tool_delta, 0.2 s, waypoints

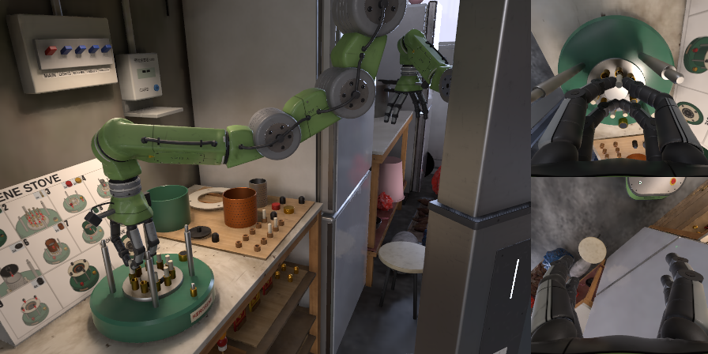R 499 271 1382, 0 100 0, -91 0 -41, 126, tips 18 -74 147, 18 74 147, -18 74 147, -18 -74 147. L -289 418 715, 0 100 0, -80 0 60, 4, tips 18 9 147, 18 -11 147, -18 -5 146, -18 6 146. Base. Camera 542, -1 33 95, 100 4 0

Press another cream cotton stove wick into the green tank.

R500500500 L500499506500500500496t500490496i500516493m500511495r500489495 B500500500
